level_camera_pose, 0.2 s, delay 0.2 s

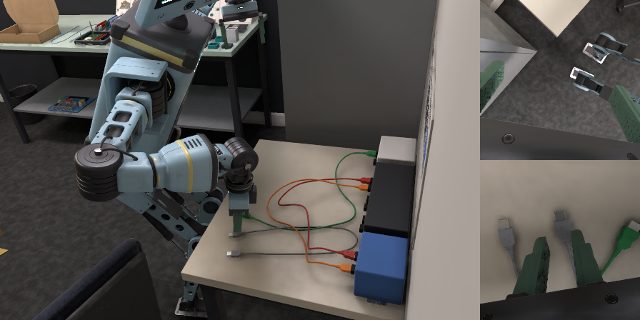R -95 772 839, -14 99 -1, -4 0 100, 24. L -41 496 1394, 6 95 -32, -99 0 -17, 110. Base. Camera 819, -6 56 82, 99 11 0
R476693460486599499496500600024 L490624599506595468401500483110 B500500500

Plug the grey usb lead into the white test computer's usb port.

R475701461486599499494500600029 L490624598
